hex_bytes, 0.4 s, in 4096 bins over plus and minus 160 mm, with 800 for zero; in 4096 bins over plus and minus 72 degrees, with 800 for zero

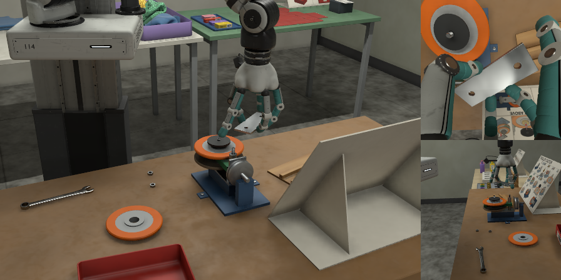R 107 489 1077, 0 100 0, 85 0 -53, 44, tips 0 -31 146, 89 -29 145, 18 23 146, -17 24 146, -95 -31 143. Camera 664, 0 45 89, 100 -1 0

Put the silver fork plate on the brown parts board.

90492B80F7FF8049CFD0C800800800800800800800800800800800800800800800
